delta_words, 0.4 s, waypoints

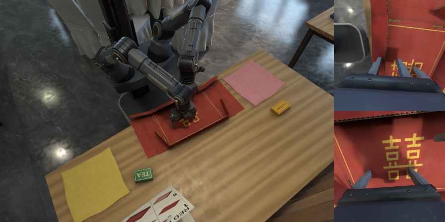R 12 912 532, 0 100 -1, 89 0 46, 106. L 50 884 672, 5 100 -8, 46 -9 -88, 45. Base. Camera 1706, -7 83 55, 100 8 0

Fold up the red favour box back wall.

R left 1 down 13 away 1 tipaway 0 open 1 L left 3 up 3 away 4 tipaway 0 close 1 B500500500
